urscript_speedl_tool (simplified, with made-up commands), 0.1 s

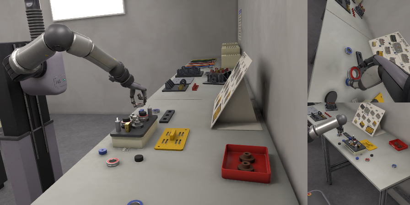R -89 302 1141, 1 100 0, 88 -1 48, 21, tips 13 16 105, 13 63 105, 5 37 58, -8 34 52. Base. Camera 380, -2 25 97, 100 8 0

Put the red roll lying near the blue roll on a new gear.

speedl(in_tool([-0.190, -0.129, -0.077, 0.00, 0.00, 0.00]), a=5)
rq_move(235)
set_thumb([0.000, 0.000, 0.000])
set_index([0.000, 0.000, 0.000])
set_middle([0.000, 0.000, 0.000])
set_ring([0.000, 0.000, 0.000])
set_base([0.000, 0.000, 0.00])
